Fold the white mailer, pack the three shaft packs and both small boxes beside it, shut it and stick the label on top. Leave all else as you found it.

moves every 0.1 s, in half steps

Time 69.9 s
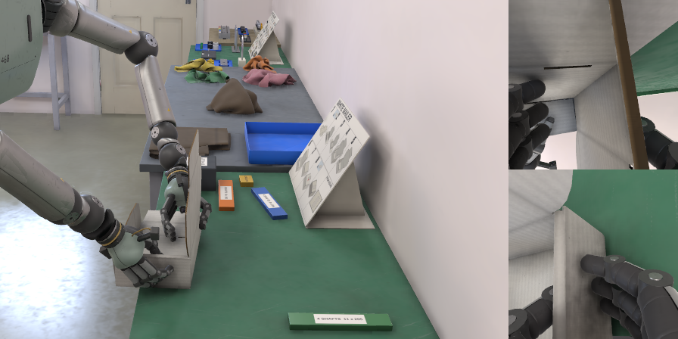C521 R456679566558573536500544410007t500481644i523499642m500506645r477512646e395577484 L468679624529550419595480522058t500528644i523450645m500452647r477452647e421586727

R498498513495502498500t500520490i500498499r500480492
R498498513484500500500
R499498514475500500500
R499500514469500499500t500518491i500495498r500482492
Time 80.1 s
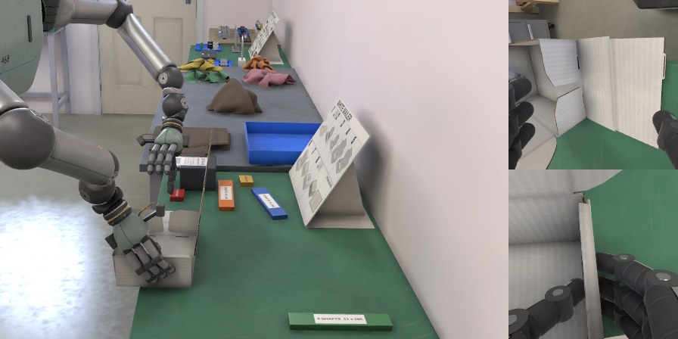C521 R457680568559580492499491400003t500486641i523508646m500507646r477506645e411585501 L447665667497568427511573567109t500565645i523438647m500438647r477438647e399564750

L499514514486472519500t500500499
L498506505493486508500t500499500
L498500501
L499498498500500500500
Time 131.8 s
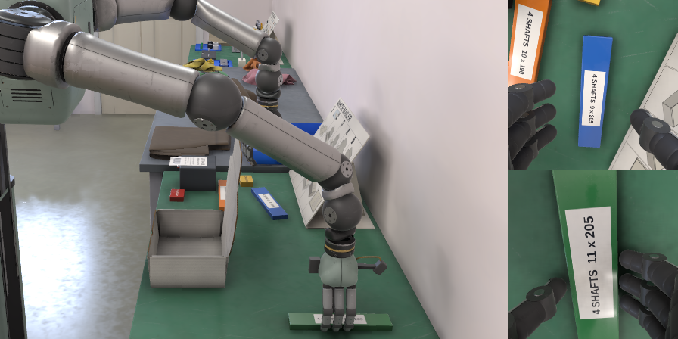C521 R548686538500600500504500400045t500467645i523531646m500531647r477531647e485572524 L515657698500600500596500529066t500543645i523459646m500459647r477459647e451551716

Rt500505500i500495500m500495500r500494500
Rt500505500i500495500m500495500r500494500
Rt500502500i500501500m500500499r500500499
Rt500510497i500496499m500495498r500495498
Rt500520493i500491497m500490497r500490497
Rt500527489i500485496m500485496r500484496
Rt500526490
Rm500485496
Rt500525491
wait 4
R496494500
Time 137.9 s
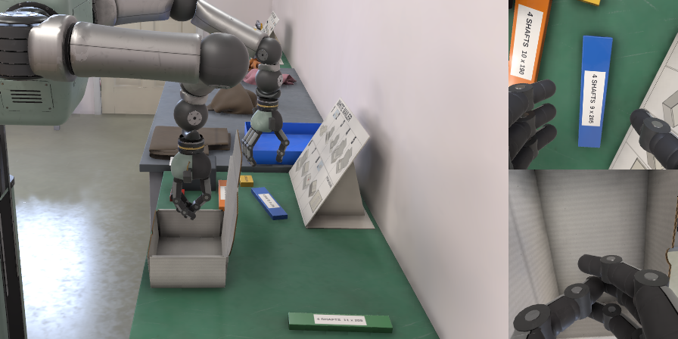C521 R469658600500600500400500493000t500500643i523498643m500511649r477497643e488556536 L515657698500600500596500529066t500543645i523459646m500459647r477459647e451551716

Rt500505497i500502501m500488495r500502501
Rt500505497i500502501r500502501
Rt500507496i500501500m500487495r500501500
Rt500510494i500499499m500486494r500499499
Rt500511494i500498499r500498499
Rt500513493i500497499m500485494r500497499
Rt500513492i500497499m500484493
Rt500510494i500499500m500485494r500499500
Rt500506496i500502501m500487495r500502501
hold
Rt500507496
Rt500511494i500499500m500485494r500499500
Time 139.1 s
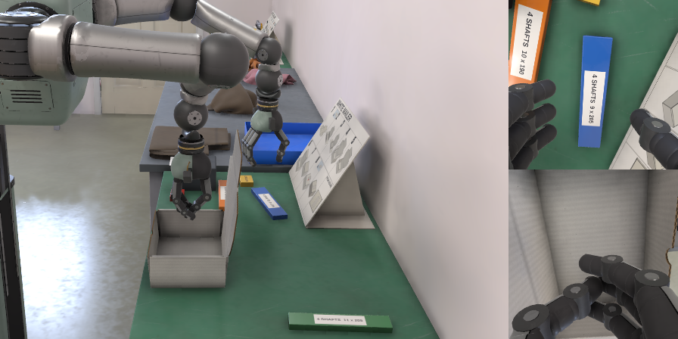C521 R469658600500600500400500493000t500500642i523497643m500511648r477496643e488556536 L515657698500600500596500529066t500543645i523459646m500459647r477459647e451551716

Rt500512493i500498499r500498499
Rt500511494i500499499r500499499
Rt500507496i500501500m500486495r500501500
Rt500508496
Rt500509494i500500501m500485494r500501500
hold
Rt500509495
Rt500509495i500499499r500499500
hold
Ri500500499r500500501
Ri500501500
hold
Rt500508495
Rm500486494
hold
Rt500509495m500485494r500499499
Rt500510494
hold
Rt500511494i500499500
Rm500484494
hold
Rt500508495i500501500m500485494r500501500
R498498497t500506497i500502501m500486495r500502501
R497498483500496500500t500498500i500509503m500494497r500509503
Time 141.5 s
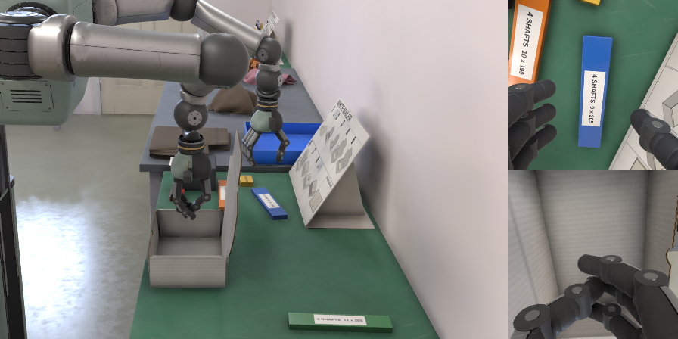C521 R469658600500600500400500493000t500501642i523497643m500512649r477496643e488556536 L515657698500600500596500529066t500543645i523459646m500459647r477459647e451551716

R497496463500490500500t500478504i500522505m500509499r500522505
R499492429500480500500t500466503i500535504m500523499r500534504
R500488397500470500500t500463502i500537501m500529498r500536501
R498488377500464500500t500471500m500524499r500526500e485476383
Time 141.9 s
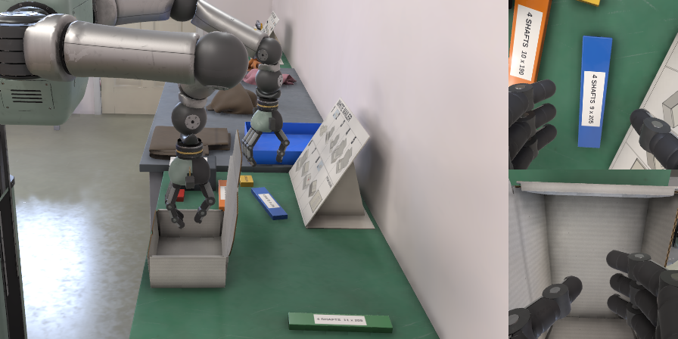C521 R469656586500600500402500479035t500475646i523527648m500528648r477525648e487554522 L515657698500600499596500529066t500543645i523459646m500459647r477459647e451551716

R497488371500462500500t500481499i500515499r500517499e471474374
R497486368500460500500t500490499e456476364
R498486370498460501500e444476367
R504486376498462501500
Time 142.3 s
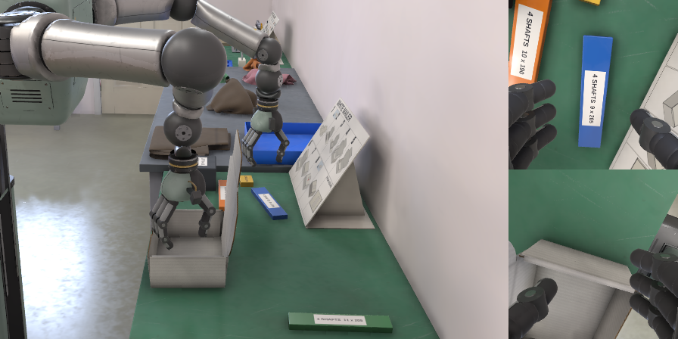C521 R469653558500600500413501451066t500457645i523541647m500541647r477541647e477548493 L515657698500600500596500529066t500543645i523459646m500459647r477459647e451551716

R513490387498462501500
R533494408498460501500
R557498429500460500500
R584502458500462500500
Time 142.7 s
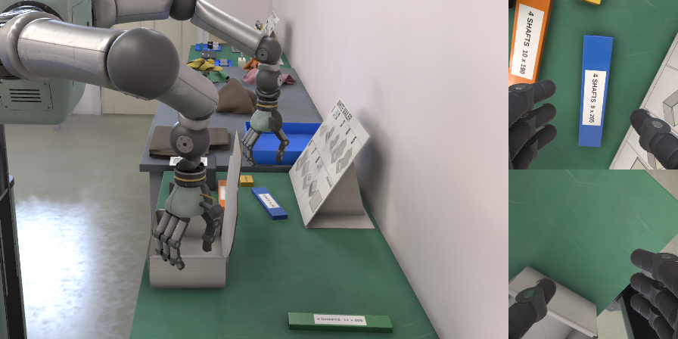C521 R477652537500600501431501428067t500457645i523541647m500541647r477542647e463546473 L515657698500600500596500529066t500543645i523459646m500459647r477459647e451551716

R607504482497462499500e520490523
R622504496497460499500e539486545
R625506501500460500500e542492550
R625508501500462500500e546498561
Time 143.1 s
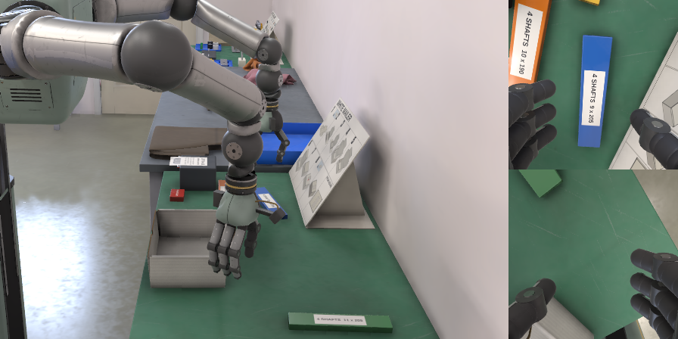C521 R502654535499600500455500411067t500457645i523541647m500541647r477542647e469544480 L515657698500600500596500529066t500543645i523459646m500459647r477459647e451551716

R624508500499462498500
R625506501501462497500
R625506501501462497500
R620506501499464498500
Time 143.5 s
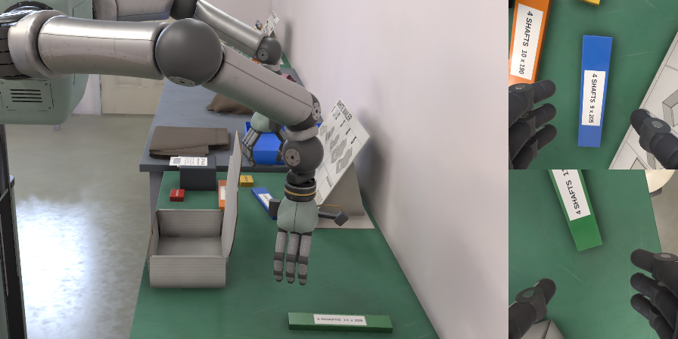C521 R530656535499600500482500402067t500457645i523541647m500541647r477542647e479546496 L515657698500600500596500529066t500543645i523459646m500459647r477459647e451551716

R615506500499464498500e542536600
R588504501499472498500
R559502499501482497500
R531498499500490496500
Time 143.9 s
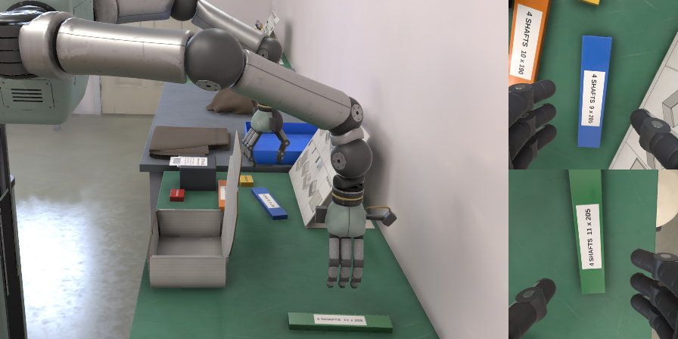C521 R550658536499600500503500400067t500457645i523541647m500541647r477542647e485552514 L515657698500600500596500529066t500543645i523459646m500459647r477459647e451551716

R508498498
hold
R496500497500500500500
R496500497
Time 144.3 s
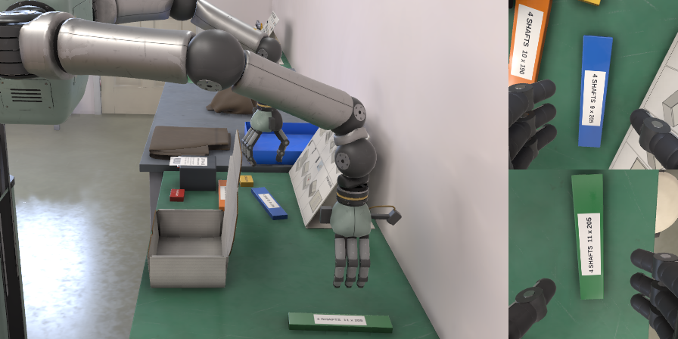C521 R552657536500600500505500400067t500457645i523541647m500541647r477542647e486552516 L515657698500600500596500529066t500543645i523459646m500459647r477459647e451551716

hold
R497506499
R497516499500502500500
R499536503500504500500
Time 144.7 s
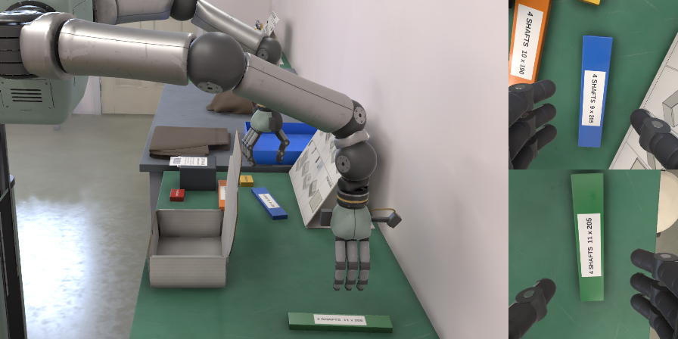C521 R552660536500600500504500400067t500457645i523541647m500541647r477542647e486554516 L515657698500600500596500529066t500543645i523459646m500459647r477459647e451551716

R503556505500506500500
R501568506
R501570506499504498500
R501560502
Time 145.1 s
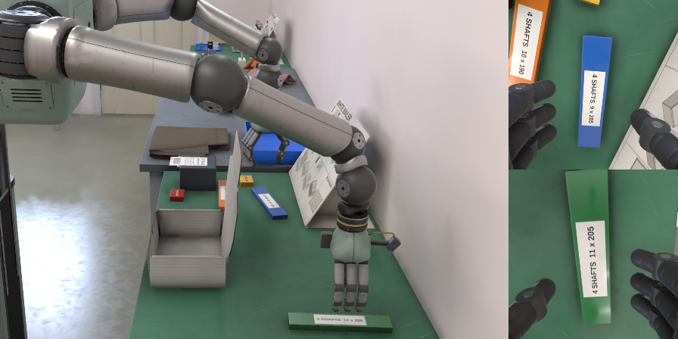C521 R553673537500600500501500400067t500457645i523541647m500541647r477542647e486565524 L515657698500600500596500529066t500543645i523459646m500459647r477459647e451551716

R498552501
R497540499
R496538500
R496528497
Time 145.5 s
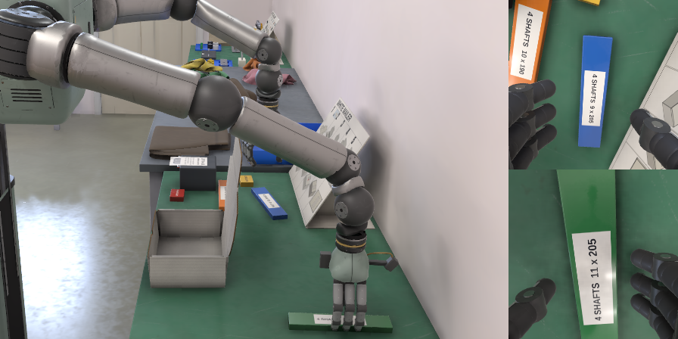C521 R554684537500600500500500400067t500457645i523541647m500541647r477542647e485576532 L515657698500600500596500529066t500543645i523459646m500459647r477459647e451551716

R495516498
R495506498
hold
hold
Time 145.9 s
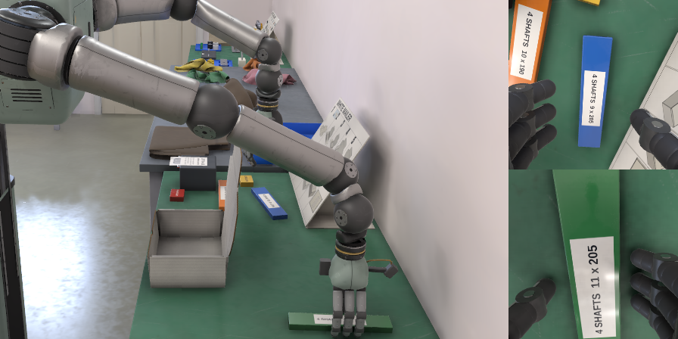C521 R554687537500600500501500400067t500457645i523541647m500541647r477542647e484579535 L515657698500600500596500529066t500543645i523459646m500459647r477459647e451551716

hold
hold
R492496498
R489496497
hold
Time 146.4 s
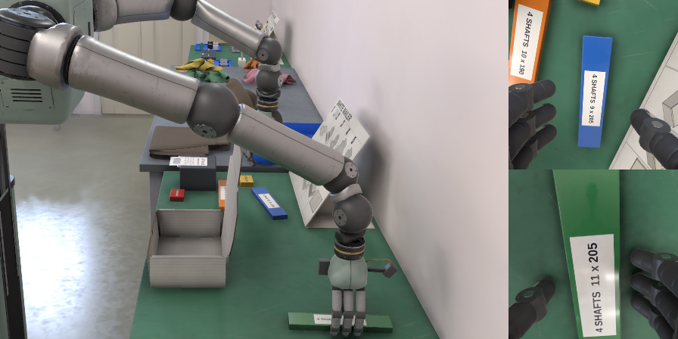C521 R553687537500600500500500400067t500457645i523541647m500541647r477542647e484578534 L515657698500600500596500529066t500543645i523459646m500459647r477459647e451551716

R491496496
hold
hold
Rt500502500i500499500m500499500r500499500
Rt500505500i500495500m500495500r500495500
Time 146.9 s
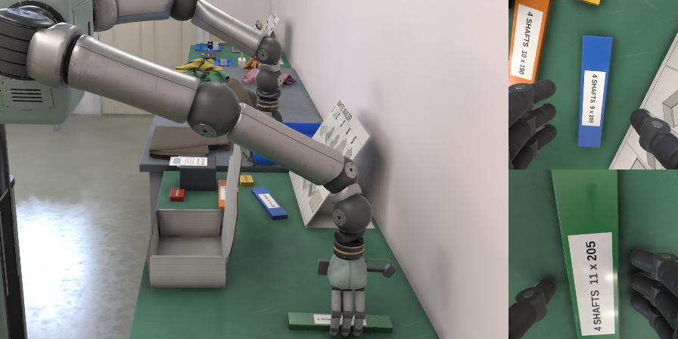C521 R553687537500600500500500400066t500457645i523541647m500541647r477542647e484577532 L515657698500600500596500529066t500543645i523459646m500459647r477459647e451551716

hold
Rt500505500i500495500m500495500r500495500
Rt500505500i500495500m500495500r500495500
Rt500505500i500495500m500495500r500495500
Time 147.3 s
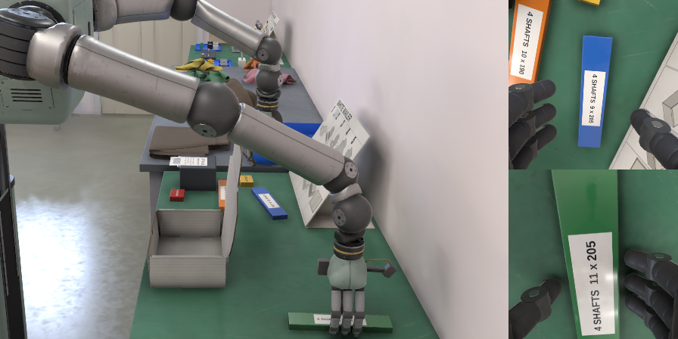C521 R553687537500600500500500400055t500462645i523535647m500535647r477536647e484577532 L515657698500600500596500529066t500543645i523459646m500459647r477459647e451551716

Rt500505500i500495500m500495500r500495500
Rt500505500i500495500m500495500r500495500
Rt500505500i500495500m500495500r500495500
Rt500505500i500494500m500494500r500495500
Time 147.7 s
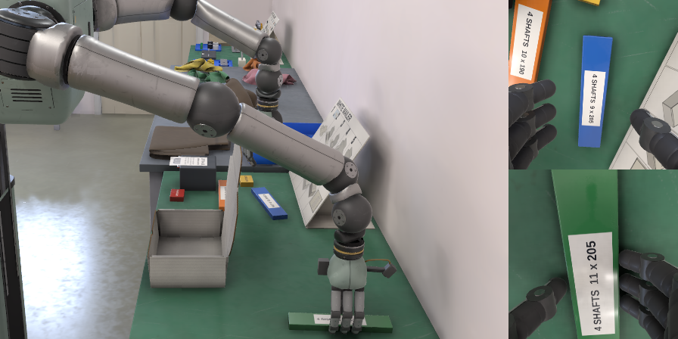C521 R553687537500600500500500400045t500467645i523530647m500530647r477530647e484577532 L515657698500600500596500529066t500543645i523459646m500459647r477459647e451551716

Rt500505500i500494500m500494500r500495500
Rt500505500i500500499m500500499r500495500
Rt500503499i500497499m500497499r500498499
Rt500514496i500492498m500492498r500493498
Rt500523492i500486497m500486497r500488497
Rt500526490i500484496m500484496r500485496
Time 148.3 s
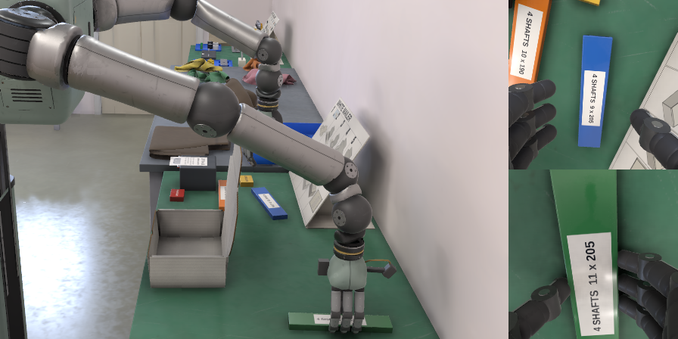C521 R553687537500600500500500400038t500472644i523528647m500528647r477528646e484578532 L515657698500600500596500529066t500543645i523459646m500459647r477459647e451551716

hold
Rt500526490i500484496m500484496r500485496
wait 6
R495480498
R495460498502502499500
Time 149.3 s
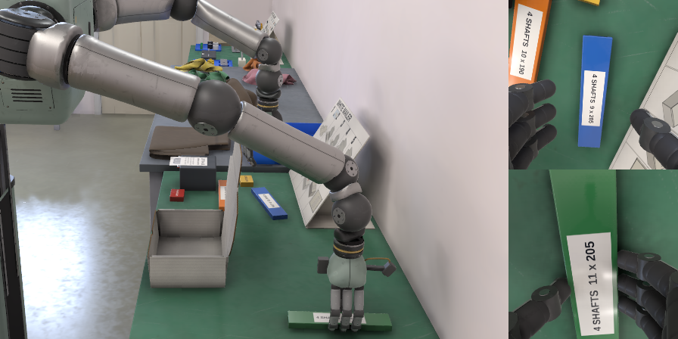C521 R553685537500600500500500400038t500472644i523527647m500527647r477528646e484576532 L515657698500600500596500529066t500543645i523459646m500459647r477459647e451551716

R495434496
R494414497
R492406498
R485412497501504502500
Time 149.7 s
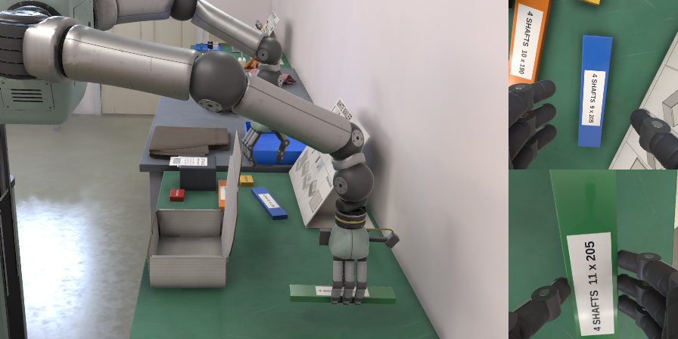C521 R552668537501600500499500400038t500472644i523527647m500527647r477528646e486561520 L515657698500600500596500529066t500543645i523459646m500459647r477459647e451551716

R465430495501510502500
R444446490501516502500
R416464485501526502500
R396478483500534500500
